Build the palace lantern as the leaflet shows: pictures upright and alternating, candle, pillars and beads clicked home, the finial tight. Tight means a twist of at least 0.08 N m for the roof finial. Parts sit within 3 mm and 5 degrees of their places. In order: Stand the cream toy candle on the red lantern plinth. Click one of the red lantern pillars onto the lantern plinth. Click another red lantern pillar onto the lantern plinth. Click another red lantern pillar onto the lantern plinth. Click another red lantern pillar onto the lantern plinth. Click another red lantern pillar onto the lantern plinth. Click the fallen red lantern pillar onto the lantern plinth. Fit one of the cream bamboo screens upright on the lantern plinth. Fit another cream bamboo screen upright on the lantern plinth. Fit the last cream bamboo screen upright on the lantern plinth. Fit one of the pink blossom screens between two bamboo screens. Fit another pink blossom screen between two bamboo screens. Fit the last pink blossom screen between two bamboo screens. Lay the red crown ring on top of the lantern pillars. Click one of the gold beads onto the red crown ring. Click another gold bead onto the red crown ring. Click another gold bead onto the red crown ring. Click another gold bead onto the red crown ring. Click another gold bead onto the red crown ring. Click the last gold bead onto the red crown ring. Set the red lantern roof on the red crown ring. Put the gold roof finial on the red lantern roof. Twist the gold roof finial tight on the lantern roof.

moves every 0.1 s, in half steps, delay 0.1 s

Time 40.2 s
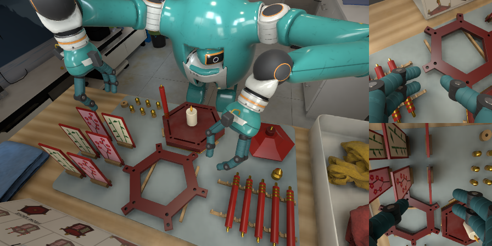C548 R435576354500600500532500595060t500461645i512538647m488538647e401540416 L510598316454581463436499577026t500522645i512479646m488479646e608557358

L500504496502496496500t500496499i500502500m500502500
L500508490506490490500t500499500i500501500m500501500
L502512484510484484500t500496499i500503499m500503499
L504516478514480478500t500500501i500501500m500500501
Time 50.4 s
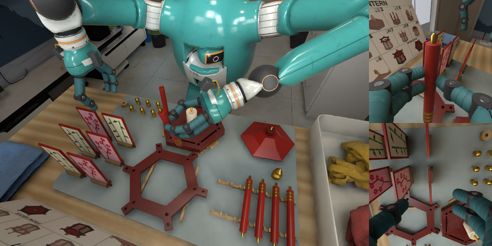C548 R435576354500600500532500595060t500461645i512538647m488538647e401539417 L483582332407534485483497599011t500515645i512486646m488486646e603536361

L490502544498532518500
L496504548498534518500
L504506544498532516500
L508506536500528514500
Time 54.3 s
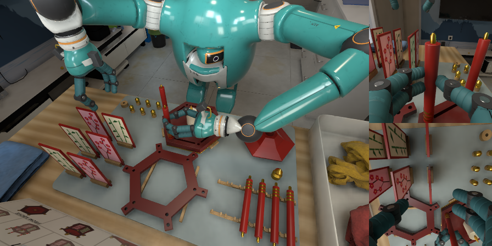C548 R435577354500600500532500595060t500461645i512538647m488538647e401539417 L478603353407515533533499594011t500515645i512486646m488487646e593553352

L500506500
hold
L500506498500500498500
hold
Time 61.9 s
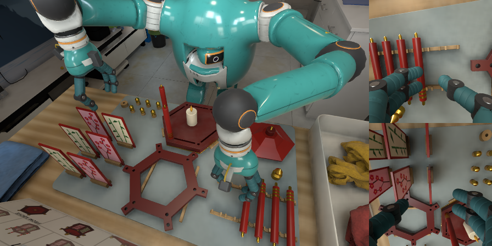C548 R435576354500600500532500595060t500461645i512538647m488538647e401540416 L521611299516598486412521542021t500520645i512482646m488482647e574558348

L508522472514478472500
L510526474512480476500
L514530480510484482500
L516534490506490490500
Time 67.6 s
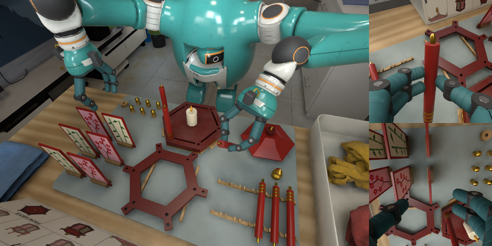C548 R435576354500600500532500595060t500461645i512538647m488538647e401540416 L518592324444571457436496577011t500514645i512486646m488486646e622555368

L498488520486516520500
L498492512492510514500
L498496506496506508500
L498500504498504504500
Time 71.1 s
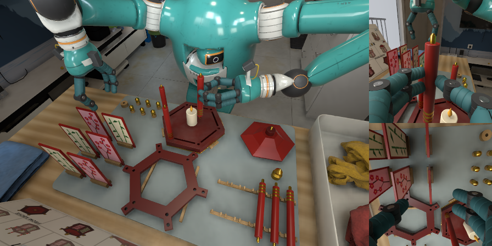C548 R435576354500600500532500595060t500461645i512538647m488538647e401539417 L507581361402512513513501599011t500514645i512486646m488487646e629544378

L497518582500538498500
L475518586500538500500
L463520584500536500500
L447526579500528500500e429502437
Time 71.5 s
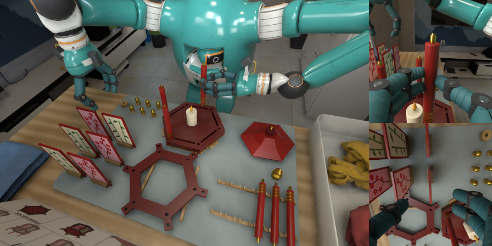C548 R435576354500600500532500595060t500461645i512538647m488538647e401539417 L507584377408512536537501593011t500514645i512486646m488487646e625544374

L437532569500520500500
L441536553500514500500
L456538536500508500500
L478536518
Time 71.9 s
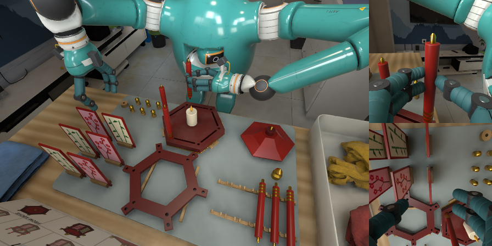C548 R435576354500600500532500595060t500461645i512538647m488538647e401539417 L494591393416512552553500585010t500514645i512486646m488487646e607549359

L494532506
L502522500500500500500
L502514500
hold
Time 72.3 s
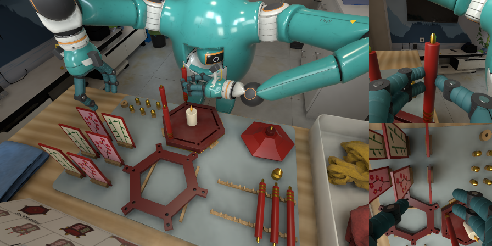C548 R435576354500600500532500595060t500461645i512538647m488538647e401539417 L492597394416512553553500585010t500514645i512486646m488487646e606552357

hold
hold
L500500498
L500502498
L500506498
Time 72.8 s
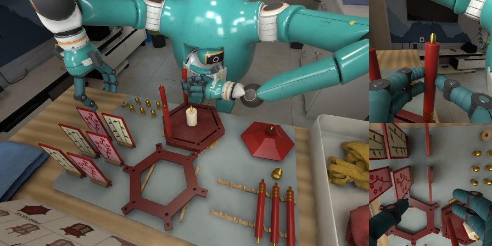C548 R435576354500600500532500595060t500461645i512538647m488538647e401539417 L492598394416512553553500585010t500514645i512486646m488487646e606553357

L500508500
L500508500
L498508500
L500508500
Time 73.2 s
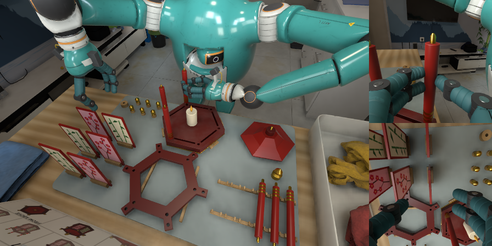C548 R435576354500600500532500595060t500461645i512538647m488538647e401539417 L492599394416512553553500585010t500514645i512486646m488487646e605554357

L500510500500500498500
L500514498
L500500498
L500494500500500500500t500480489m500516493
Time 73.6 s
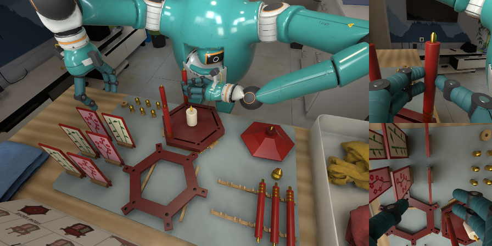C548 R435576354500600500532500595060t500461645i512538647m488538647e401539417 L492600394416512553553500585001t500509643i512490645m488491644e605554357

Lt500488494i500510496m500511496
hold
Lt500488493i500511495
Lt500487492i500512494m500512494
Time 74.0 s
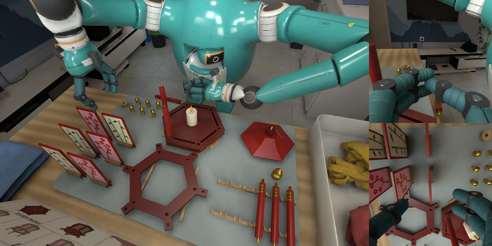C548 R435576354500600500532500595060t500461645i512538647m488538647e401539417 L492600394416512553553500585000t500501640i512497643m488497643e605554357

Lt500486492
Lt500506506i500497504m500498504
hold
Lt500504505i500499503m500500503
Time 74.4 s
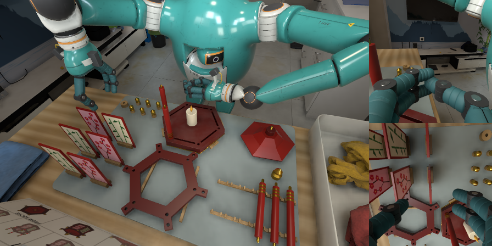C548 R435576354500600500532500595060t500461645i512538647m488538647e401539417 L492600394416512553553500585000t500503643i512495645m488496645e605554357

Lt500497498i500504498m500504498
Lt500484491i500513493m500513493
Lt500477486i500519490m500519490
Lt500477485i500519490m500519489
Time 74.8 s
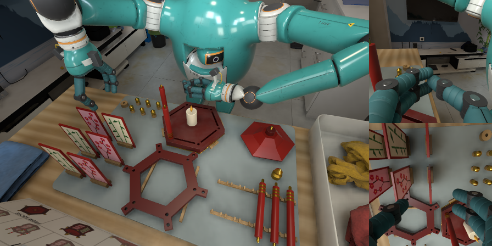C548 R435576354500600500532500595060t500461645i512538647m488538647e401539417 L492600394416512553553500585000t500503644i512496645m488497646e605554357

Lt500479487i500518491m500518490
hold
Lt500480487
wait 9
L512488488500496500500t500482488i500515491m500516491
L528474474500490500500t500495495i500504496m500504496
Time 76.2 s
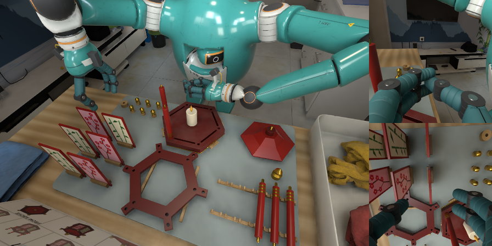C548 R435576354500600500532500595060t500461645i512538647m488538647e401539417 L492600394416512553553500585000t500500643i512499645m488499645e606553358

L542462460500486500500t500513502i500488501m500488501
L545458450500482500500t500520503i500481502m500484501
L543462440500478500500t500519503m500482502
L535470432502474500500i500489501
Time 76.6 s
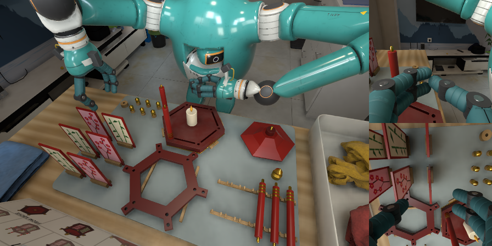C548 R435576354500600500532500595060t500461645i512538647m488538647e401539417 L501591384410513542542500591010t500514645i512486646m488487646e620547368

L527478422500470500500
L521484418500468500500t500502500i500498500
L519486418500468502500
L519486418500466500500
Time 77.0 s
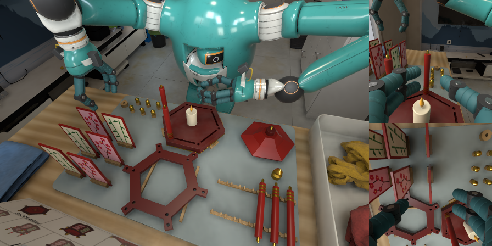C548 R435576354500600500532500595060t500461645i512538647m488538647e401539417 L506587369404513524524500597026t500522645i512479646m488479647e626546374

L517486428500470500500
L515488442500476500500
L510492458500484500500
L506496476500490500500
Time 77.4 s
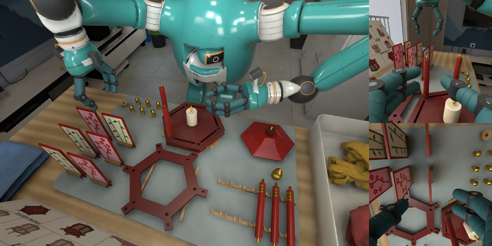C548 R435576354500600500532500595060t500461645i512538647m488538647e401539417 L510584352401512502502500600027t500523645i512479646m488478647e630546379

L504498490
hold
hold
hold
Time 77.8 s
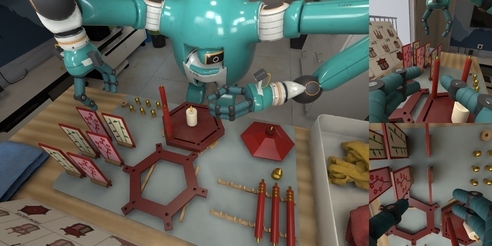C548 R435576354500600500532500595060t500461645i512538647m488538647e401539417 L511584350401512499499500600027t500523645i512479646m488478647e631546379

L498500500500498500500
L496502492500496498500
L494504480500492496500
L492506466498488492500
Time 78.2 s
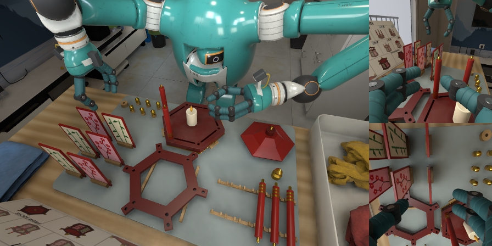C548 R435576354500600500532500595060t500461645i512538647m488538647e401539417 L510584348401513497497500600027t500523645i512479646m488478647e631546379

L490510454498484488500
L487510442498478484500
L487512434500474480500
L491514428502470478500
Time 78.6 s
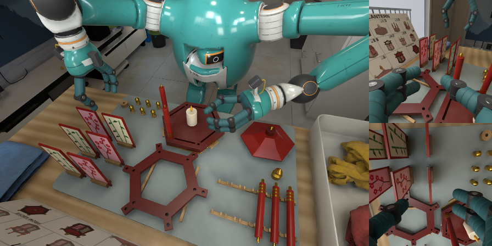C548 R435576354500600500532500595060t500461645i512538647m488538647e401539417 L507587336405525481481502598027t500523645i512479646m488478647e627546375

L495512426504468478500
L499514428506468476500
L505514432508468474500e480516476
L509514442510468474500
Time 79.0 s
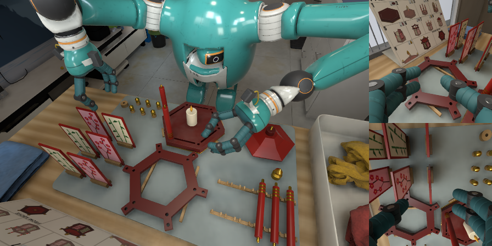C548 R435576354500600500532500595060t500461645i512538647m488538647e401539417 L507590320418542461459504591027t500523645i512479646m488478647e622548370

L515518452514468474500e482522478
L518514462516472476500e480524478
L520518476520476476500e480524478
L522514486520478476500e480518480
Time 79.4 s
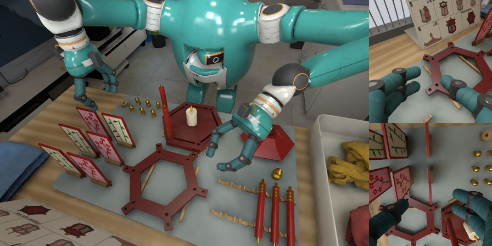C548 R435576354500600500532500595060t500461645i512538647m488538647e401540416 L511594312434558453444503583027t500523645i512479646m488478647e619552367

L524514496520482478500e482518484
L522514502520486480500e484520484
L520508506518490484500
Re500494502 L516506508514492486500e488510490
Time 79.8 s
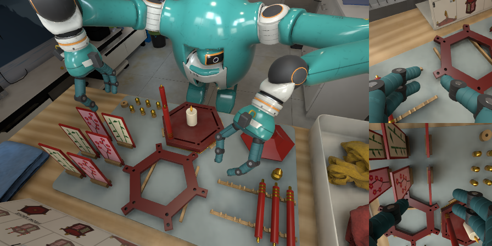C548 R435576354500600500532500595060t500461645i512538647m488538647e401540416 L516597311450574456434501575027t500523645i512479646m488478647e616556363

L512508508512494490500
L508504506508496494500e492510494
L504500504504498496500
hold
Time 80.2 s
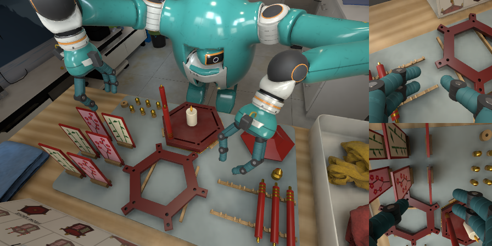C548 R435577354500600501532500595060t500461645i512538647m488538647e401540416 L519599313457581460431499573027t500523645i512479646m488478647e614558361

hold
hold
Re500490502 L504506492504496494500t500497500i500503500m500503500e490490496
L508510484508490488500t500494499i500504499m500504499
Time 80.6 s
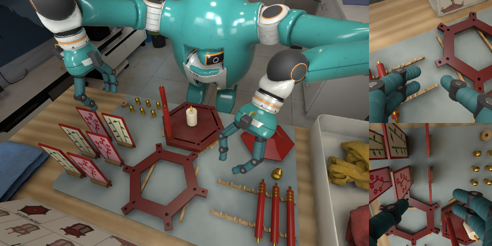C548 R435576354500600500532500595060t500461645i512538647m488538647e401540417 L519599313458581460431499573027t500523645i512479646m488478647e614558361

L508514476512484482500t500498500i500502500m500503500
L512524474516480476500t500493498i500505499m500506499
L514518470516478474500t500501500i500499500m500499500
L516520470516478474500t500502501i500499501m500499501
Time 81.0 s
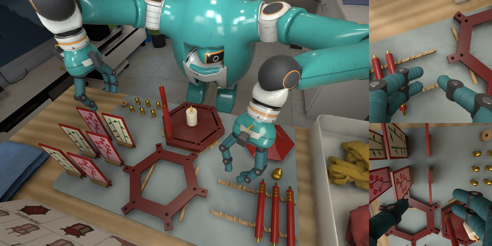C548 R435576354500600501532500595060t500461645i512538647m488538647e401538417 L521602308475590465423503564016t500517644i512483646m488483646e607557357

L514520472516478474500m500498501
L512522472516478474500
L512522470516478474500
L514522470516478474500
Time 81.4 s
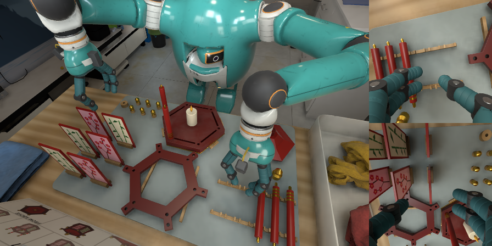C548 R435576354500600500532500595060t500461645i512538647m488538647e401538417 L525608301501597476414513550021t500520646i512481647m488481647e590557351

L514522470516480474500
L514522470516480474500
L514522468514478474500
L514524470514478474500
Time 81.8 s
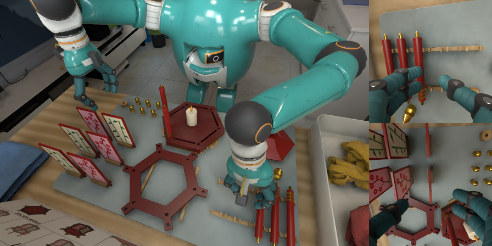C548 R435576354500600500532500595060t500461645i512538647m488538647e401538417 L529612295520597488411523540021t500520646i512481647m488481647e578558349

L514526474514482476500
L516530480510486480500
L516534488504492488500
L516534494
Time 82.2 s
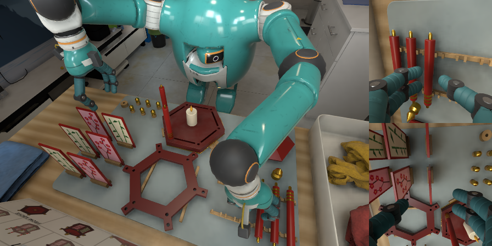C548 R435576354500600500532500595060t500461645i512538647m488538647e401538417 L532618291536593500411534531021t500520646i512481647m488481647e560561349

L512526498500500500500
L506516500
L500508500
hold
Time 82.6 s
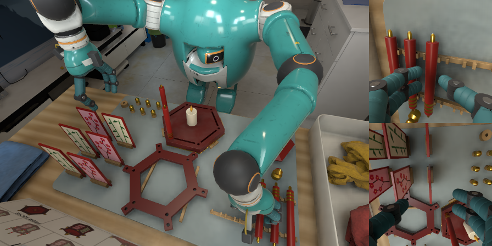C548 R435576354500600500532500595060t500461645i512538647m488538647e401538417 L534623290536593500411534531021t500520646i512481647m488481647e559564349

hold
hold
L502500500
L504504500
L504508500
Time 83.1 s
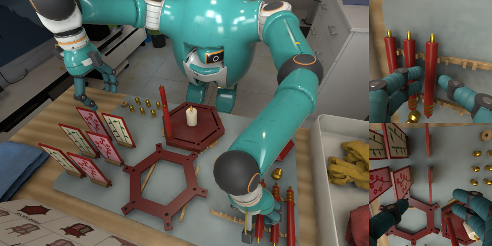C548 R435576354500600500532500595060t500461645i512538647m488538647e401538417 L534623290536593500411534531021t500520646i512481647m488481647e560565349

L504510500
L506510500
L506510500
L504510500
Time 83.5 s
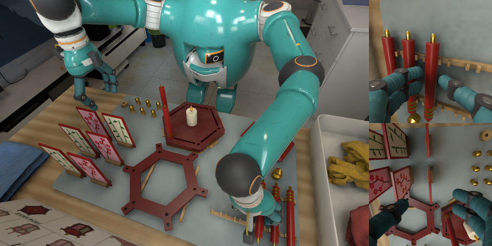C548 R435576354500600500532500595060t500461645i512538647m488538647e401538417 L535625290536593500411534531021t500520646i512481647m488481647e561565348

L502508500
L504508500
L504506500
L502504500
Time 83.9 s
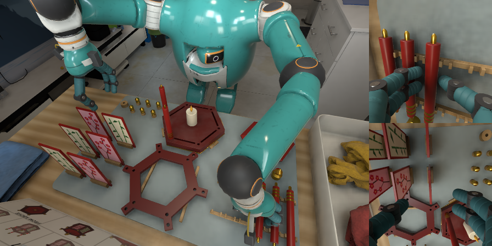C548 R435576354500600500532500595060t500461645i512538647m488538647e401538417 L536627290536593500411534531021t500520646i512481647m488481647e562566348

hold
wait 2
L498502502
L498504502
hold
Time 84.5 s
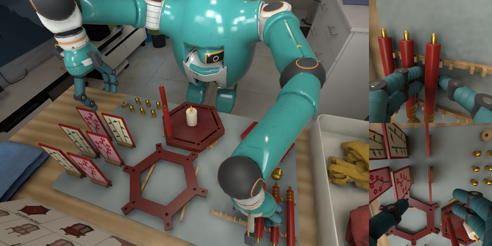C548 R435576354500600500532500595060t500461645i512538647m488538647e401538417 L536627291536593500411534531021t500520646i512481647m488481647e562567348

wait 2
Lt500495500i500506500m500506500
hold
Lt500495500i500506500m500506500
Lt500496498i500504498m500504498
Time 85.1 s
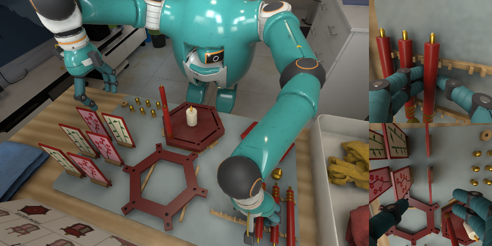C548 R435576354500600500532500595060t500461645i512538647m488538647e401538417 L536628291536593500411534531015t500516646i512484647m488484647e562567348

Lt500486494i500512495m500512495
Lt500477488i500519491m500519491
Lt500474486i500521490m500521490
Lm500521490
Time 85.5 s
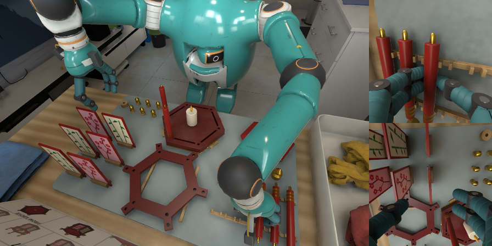C548 R435576354500600500532500595060t500461645i512538647m488538647e401538417 L536628291536593500411534531012t500515645i512486646m488486646e562567348

hold
hold
L494488500
L488472502
L484458512496506508500
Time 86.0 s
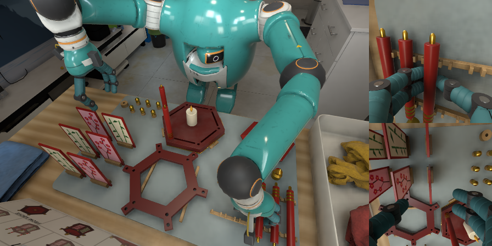C548 R435576354500600500532500595060t500461645i512538647m488538647e401538417 L536627291536593500411534531011t500514645i512486646m488486646e562566348

L484450524490510514500
L486446536486514520500
L486446544484518524500
L487446548484520528500
